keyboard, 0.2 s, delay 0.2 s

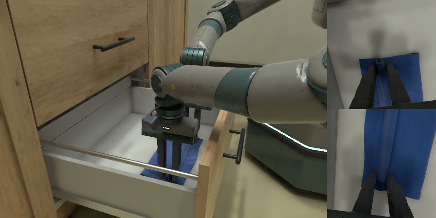R 88 436 724, -1 100 0, -94 -1 35, 22. L 14 435 536, 0 100 0, -94 0 35, 22. Camera 558, 0 42 91, 100 0 0

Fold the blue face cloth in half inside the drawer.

R> d1 s1 z8 L> d2 s1 z8
